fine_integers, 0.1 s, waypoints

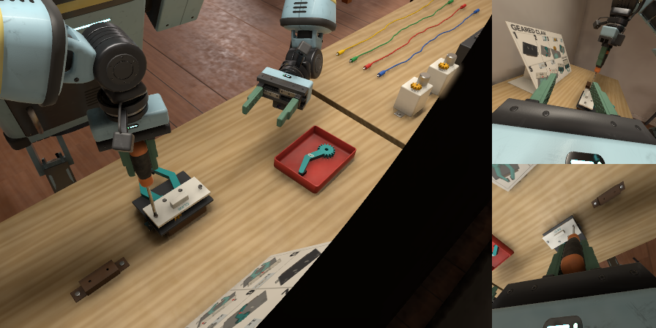R 385 11 205, 1 0 -100, -22 -98 0, 29. L 394 271 200, 42 -91 0, -91 -42 0, 66. Base. Camera 838 -115 688, -53 42 -74, 60 80 2
38489,1079,20525,31222,-3466,89,2879,39435,27128,20003,15220,-9698,15209,6599,0,0,0

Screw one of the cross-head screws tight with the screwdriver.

38568,1036,20825,31204,-3228,1,0,39490,27187,19971,15223,-9695,15207,6598,-58,-8,1
